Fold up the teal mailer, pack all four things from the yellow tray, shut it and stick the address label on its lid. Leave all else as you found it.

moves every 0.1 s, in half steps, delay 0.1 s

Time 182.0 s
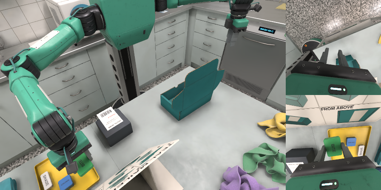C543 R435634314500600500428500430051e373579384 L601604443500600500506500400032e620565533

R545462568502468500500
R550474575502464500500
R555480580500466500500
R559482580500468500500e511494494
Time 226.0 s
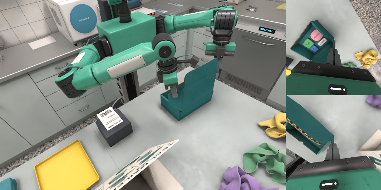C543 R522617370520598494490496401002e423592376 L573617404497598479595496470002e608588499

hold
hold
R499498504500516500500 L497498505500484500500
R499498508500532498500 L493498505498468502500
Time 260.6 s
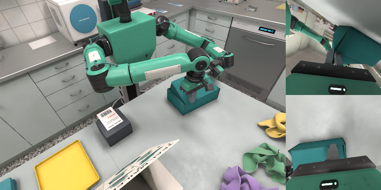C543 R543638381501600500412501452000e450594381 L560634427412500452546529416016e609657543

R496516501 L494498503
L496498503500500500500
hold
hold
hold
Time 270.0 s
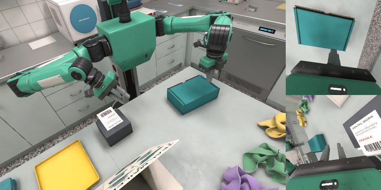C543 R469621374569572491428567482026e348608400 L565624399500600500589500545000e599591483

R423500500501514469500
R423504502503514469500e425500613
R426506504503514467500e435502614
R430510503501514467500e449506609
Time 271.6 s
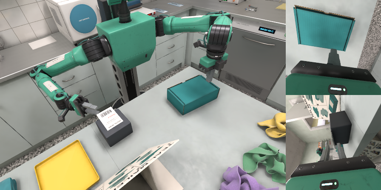C543 R434638377592500461500600500026e321640467 L565624399500600500589500545000e599591483

hold
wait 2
R503498504 L501498504
L503498506
hold
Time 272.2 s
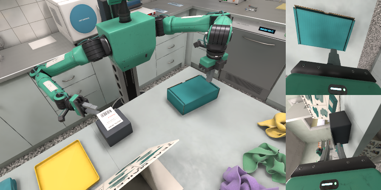C543 R434638377592500461500600500026e321639467 L566624399500600500589500545000e599591483

hold
hold
R507498503
R514496502
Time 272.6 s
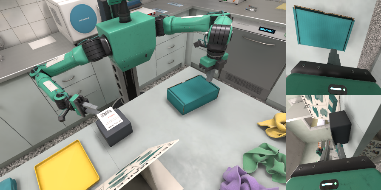C543 R434638377592500461500600500026e321639467 L566624399500600500589500545000e599591484

R522496499
R526498496
R527498494
R525496494
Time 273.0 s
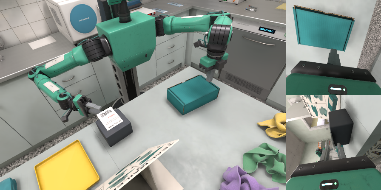C543 R439638376592500461500600500026e321639462 L566624399500600500589500545000e599591484

R521496495
R516496497
R508498501
hold
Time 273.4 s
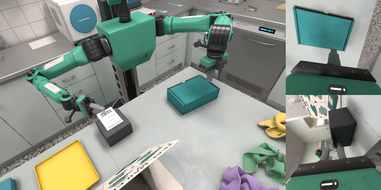C543 R443638374592500461500600500026e322638456 L566624399500600500589500545000e599591484

R500498502
hold
R500498502500500500474 L500498502
hold
hold
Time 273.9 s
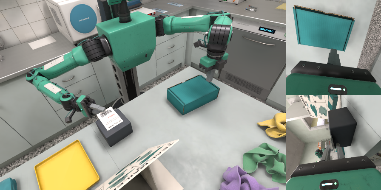C543 R443638374592500461500600500010e322638456 L566624399500600500589500545000e599591484

hold
hold
hold
hold
hold
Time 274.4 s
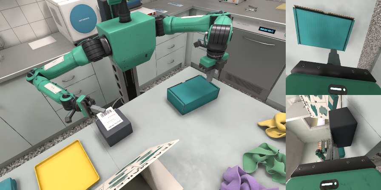C543 R443638374592500461500600500000e322638456 L566624399500600500589500545000e599591484

R499498504
R497496507
R495494509
R494492513
R496490513
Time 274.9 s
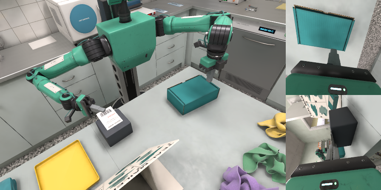C543 R443637375592500461500600500000e322637457 L566624399500600500589500545000e599591484

R497488509
R497488507
R497486507
R499484506
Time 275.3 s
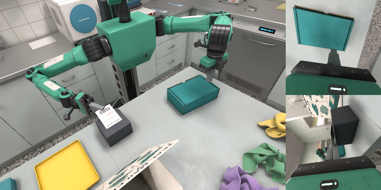C543 R442635376592500461500600500000e321636459 L566624399500600500589500545000e599591484

R499488504
hold
R500498502
hold
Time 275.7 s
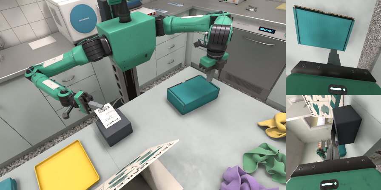C543 R442634377592500461500600500000e320634459 L566624399500600500589500545000e599591484

hold
R501490504
R503480504
R504470501
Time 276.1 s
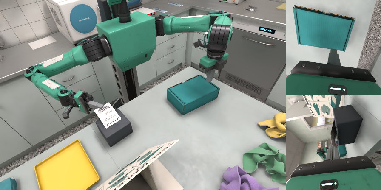C543 R442632377592500461500600500000e320634459 L566624399500600500589500545000e599591484

R504460501500502498500
R508454501
R514454502
R523460502
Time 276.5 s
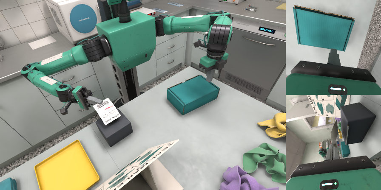C543 R443624376592500460501600500000e319629456 L566624399500600500589500545000e599591484

R529464502
R527472502
R523478502500502500500
R515486504
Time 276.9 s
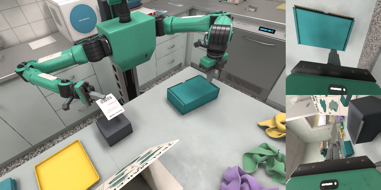C543 R449618376592500460500600500000e320621449 L566624399500600500589500545000e599591484

hold
hold
hold
hold
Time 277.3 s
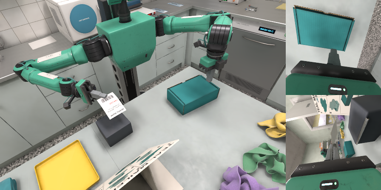C543 R450617376591500459500600500000e320619447 L566624399500600500589500545000e599591484

R518496501
R538494498
R561494498498502500500
R577494500
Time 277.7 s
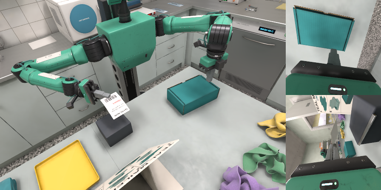C543 R455616375591500459501600500000e322617442 L566624399500600500589500545000e599591484

R585496503500502502500
R584498507
R581502513500502500500
R580500518
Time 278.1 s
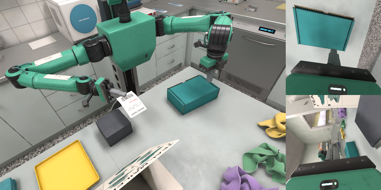C543 R473616375591500458500600500000e331610421 L566624399500600500589500545000e599591484

R579498524500504500500
R580498530
R577498538498504500500
R573498541498506500500
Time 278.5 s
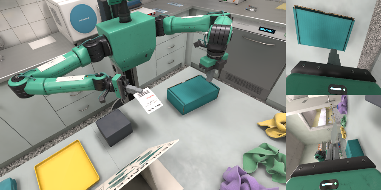C543 R491616380590500456500600500000e346611402 L566624399500600500589500545000e599591484

R572502543500506500500
R572506543500506500500
R572510543500506500500
R574512543500506500500
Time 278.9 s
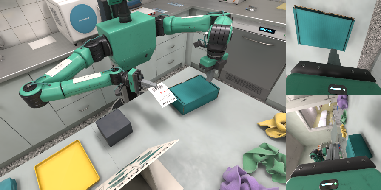C543 R506618389588500452500600500000e368612386 L566624399500600500589500545000e599591484

R572514545500506500500
R570514548500506500500e626520466
R571516549500506500500e627516474
R569518550e623520486
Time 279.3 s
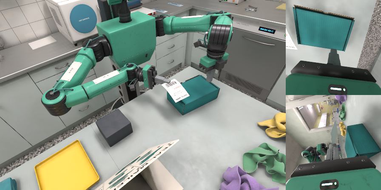C543 R522621398585500448500600500000e395617376 L566624399500600500589500545000e599591484

R566526548500502500500e615528496
R562530543500502500500e600532502
R548524535e578526508
R535516527
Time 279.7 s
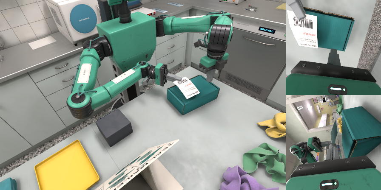C543 R537627407584500446499600500000e420622374 L566624399500600500589500545000e599591484

R517508516
hold
hold
hold
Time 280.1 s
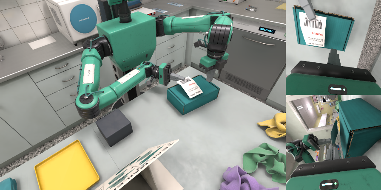C543 R540629410584500446500600500000e427625375 L566624399500600500589500545000e599591484

hold
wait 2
R498498500
hold
hold
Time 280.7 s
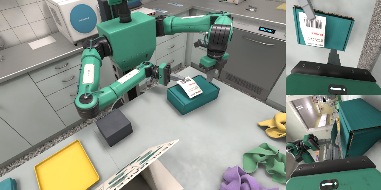C543 R540629410584500446500600500000e427625375 L566624399500600500589500545000e599591484

hold
R503500504 L492498499
R505502503500502500500 L483500495
R505506505 L474502490
R505508505 L468504487500498502500
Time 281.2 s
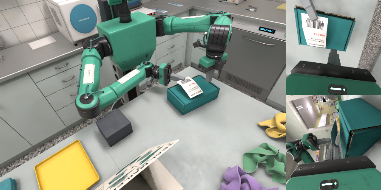C543 R540629410584500446499600500000e428625375 L564624399500600500589500545000e599591483

R505510503 L465506485
R502510502502500502500 L465508485500500500500
R501510504505500503500 L468512487
R499508504505500503500 L468514489
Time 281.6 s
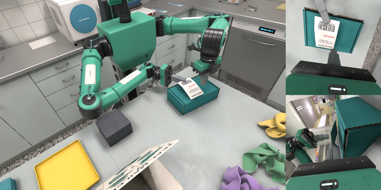C543 R541632410584501446499600501000e429627376 L557626395499600500589500546000e595591478

R497508505505500503500 L474520490
R497506505504500501500 L478524491
R499504504504500501500 L483520493
L487514496
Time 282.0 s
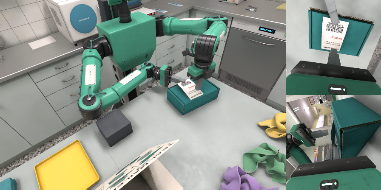C543 R541634411584505446497600504000e429628376 L552631393500600500589500546000e592593475

L494508499
hold
hold
hold
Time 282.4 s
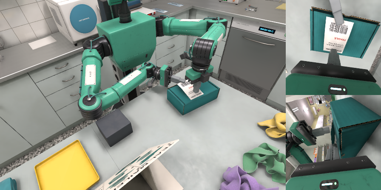C543 R541634411584506446496600506000e429628376 L550633392500600500589500546000e591595473

L502504502
L502512502
L500518500500500498500
R500500500 L500516500
L498514500
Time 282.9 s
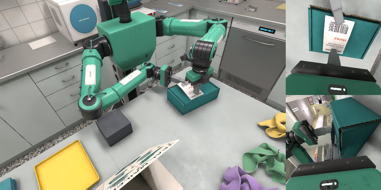C543 R541634411584506446496600506000e429628376 L550636392500600500589500546000e592596473

R500500500 L500510502
L500508502
L500506502
L498504502
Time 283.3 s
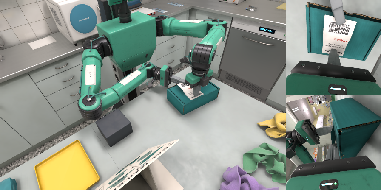C543 R541634411584506446496600506000e429628376 L550638391500600500589500546000e592597473

L498504502
hold
hold
hold
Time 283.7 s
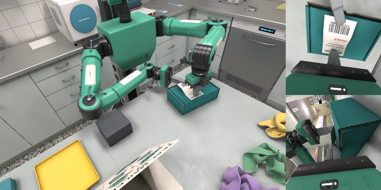C543 R541634411584506446497600506000e429628376 L550639391501600500589500546000e592597473

R498492502500500500514
R499488504
R491490508e498488498
R482494515
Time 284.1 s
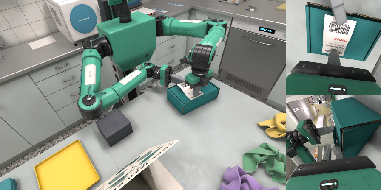C543 R541633411584506446497600506014e429628376 L550639391501600500589499546000e592597473

R473496521
R467496523500500502500
R464488518503500506500
R463480508506500509500
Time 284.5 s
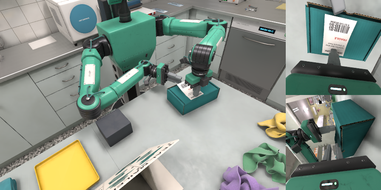C543 R536632415584506446496600506014e428627376 L550639391501600500589499546000e592597473

R455470485510500515500e447452488
R444464464514500522540
R438464451516500524540
R435466448514500522534
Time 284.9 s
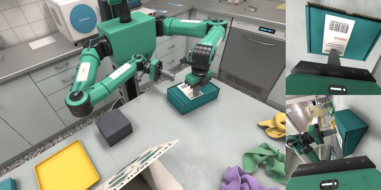C543 R526627412582520447485598513026e417618374 L550639391500600500589500546000e592597473

R435470446513500520500
R437470445511500518500e384452523
R439470445510500515500e389460530
R441470445510500515500
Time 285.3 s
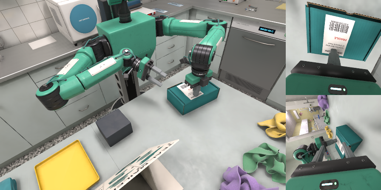C543 R512620400578537450470593522060e392606377 L550639391501600500589499546000e592597473

R440472443508500515500
R442474442508500513500
R454478453508500511500
R466482467506500509500
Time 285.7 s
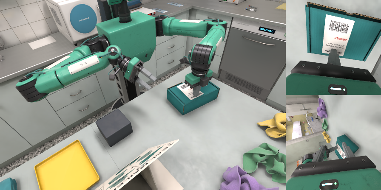C543 R499614387574548453461588529060e371601385 L550639391501600500589499546000e592597473

R485490484
hold
R500500502
hold
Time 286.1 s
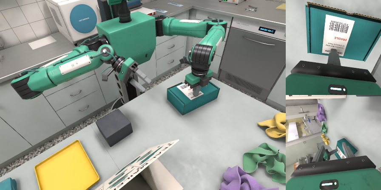C543 R494612382572552454458585531060e366601388 L550639391501600500589499546000e592597473

hold
L500506502
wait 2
L498506502
L497498505
L494490511
L486486527
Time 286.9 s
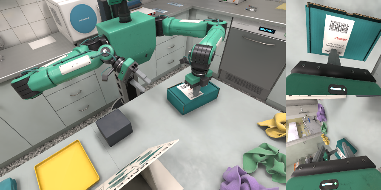C543 R494612382572552454458585531060e366601388 L550639391501600500589499546000e592597473

L480486540
L479494546
L484502541
L492506526
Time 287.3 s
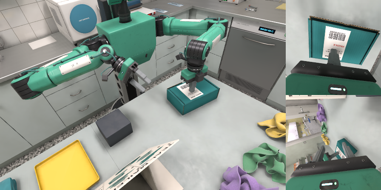C543 R494612382572552454458585531060e366601388 L546637398501600500589499546000e595596476

L496506511
L499504504
hold
hold
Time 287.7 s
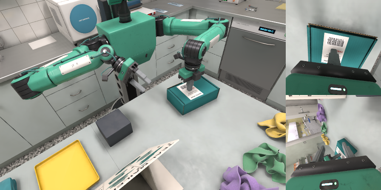C543 R494612382572552454458585531060e366601388 L545638401501600500589499546000e596597478

hold
L500500502
L500504502
L500506502
L501508504
hold
